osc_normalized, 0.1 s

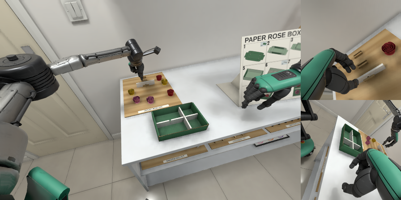R 574 -176 876, -5 13 -99, -31 94 14, 25, tips 14 19 125, 15 75 125, 7 43 74, -10 40 66, -22 40 59. L 694 338 860, 4 2 -100, -82 -57 -4, 23, tips 15 -28 125, 23 -66 126, 6 -66 126, -10 -40 66, -22 -39 60. Base. Head 23 29. Camera 195 35 1191, 65 34 -68, 38 -92 -10

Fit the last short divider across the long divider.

[0.000, 0.000, 0.000, 0.000, 0.000, 0.000, 0.47, 0.000, 0.000, 0.000, 0.000, 0.000, 0.000, 0.000, 0.000, 0.000, 0.000, 0.000, 0.000, 0.000, 0.000, 0.000, 0.000, 0.000, 0.000, 0.000, 0.000, 0.000, 0.51, 0.000, 0.000, 0.000, 0.000, 0.000, 0.000, 0.000, 0.000, 0.000, 0.000, 0.000, 0.000, 0.000, 0.000, 0.000, 0.000, 0.000, 0.000, 0.000, 0.000]
